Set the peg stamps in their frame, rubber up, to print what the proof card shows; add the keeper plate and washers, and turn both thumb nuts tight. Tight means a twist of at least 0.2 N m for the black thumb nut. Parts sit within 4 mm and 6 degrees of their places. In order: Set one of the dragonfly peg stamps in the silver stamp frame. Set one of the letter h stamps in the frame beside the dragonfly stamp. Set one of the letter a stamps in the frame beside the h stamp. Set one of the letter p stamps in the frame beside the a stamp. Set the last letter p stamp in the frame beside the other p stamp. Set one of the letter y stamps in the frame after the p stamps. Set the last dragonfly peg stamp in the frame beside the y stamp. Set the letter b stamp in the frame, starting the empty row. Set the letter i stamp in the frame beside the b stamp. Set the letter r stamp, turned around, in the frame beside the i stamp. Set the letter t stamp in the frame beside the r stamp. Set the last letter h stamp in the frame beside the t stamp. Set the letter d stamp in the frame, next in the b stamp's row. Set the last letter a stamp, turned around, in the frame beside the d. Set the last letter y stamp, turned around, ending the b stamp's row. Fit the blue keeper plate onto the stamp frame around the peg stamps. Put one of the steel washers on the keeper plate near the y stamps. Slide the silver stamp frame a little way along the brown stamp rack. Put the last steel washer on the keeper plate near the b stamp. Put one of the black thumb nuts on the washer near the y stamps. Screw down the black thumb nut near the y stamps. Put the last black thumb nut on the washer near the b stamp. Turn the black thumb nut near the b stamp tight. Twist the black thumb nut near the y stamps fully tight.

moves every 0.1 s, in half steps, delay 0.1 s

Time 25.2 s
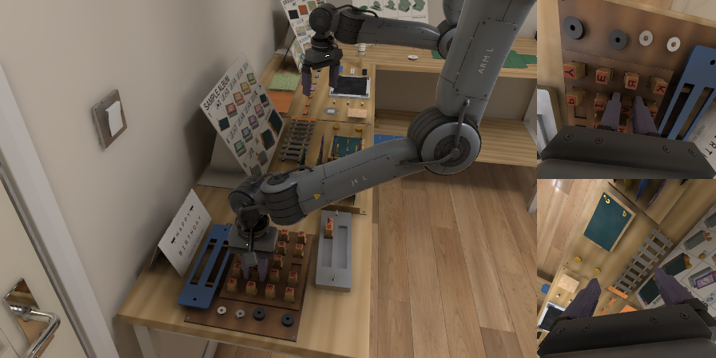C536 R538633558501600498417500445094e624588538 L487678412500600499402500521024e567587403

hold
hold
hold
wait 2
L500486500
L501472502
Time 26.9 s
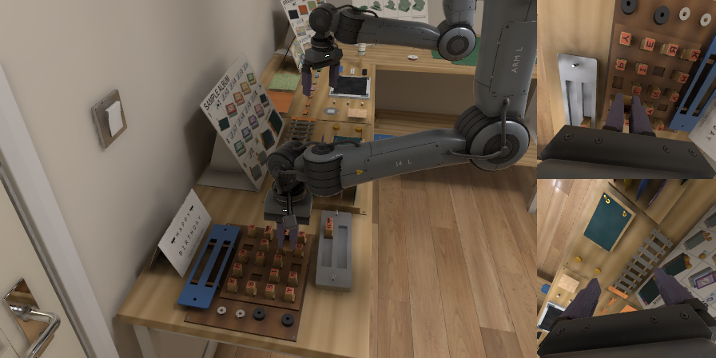C536 R538633558501600498417500445094e624588538 L507665423499600499402499519015e589589407

L574502544502498499500
L569502539502498499500
L561502534500498500500
L551504529
L539514523
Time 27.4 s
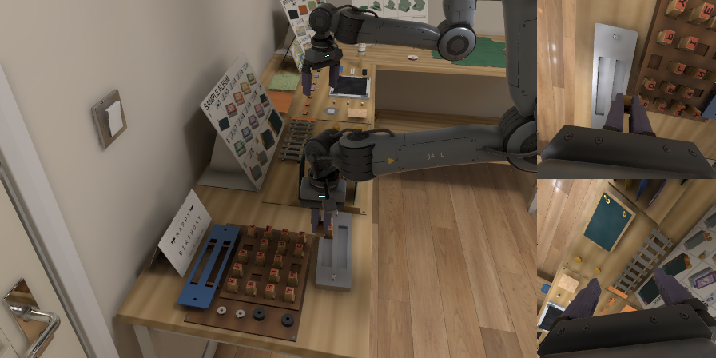C536 R538633558501600498417500445094e624588538 L526665434499600499401500516015e604585401

L526526517
L513530510
L503530503
L499524503
L499518503
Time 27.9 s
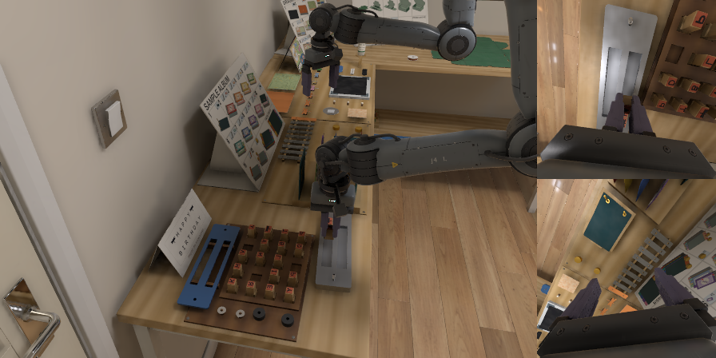C536 R538633558501600498417500445094e624588538 L531673438500600499401500516015e603584395

L500510500
hold
hold
L500502504
L499502507500498500500
L498502505e501502508
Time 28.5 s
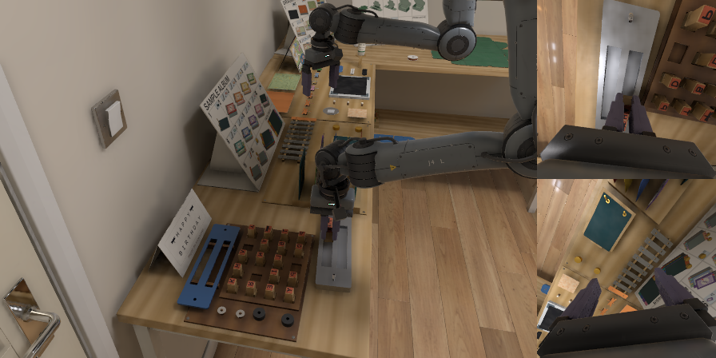C536 R538633558501600498417500445094e624588538 L531675438500600499401500516015e602584395

L499504503
L501506502
L498506501
L500506500
L500508500
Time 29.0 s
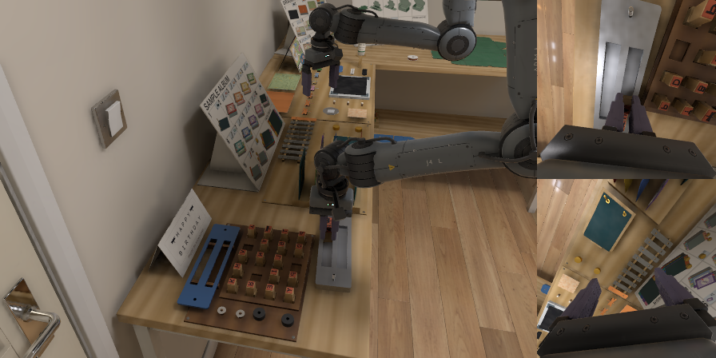C536 R538633558501600498417500445094e624588538 L531675439500600499401500516015e601585396

L499508503
hold
L499500503
hold
L499500503
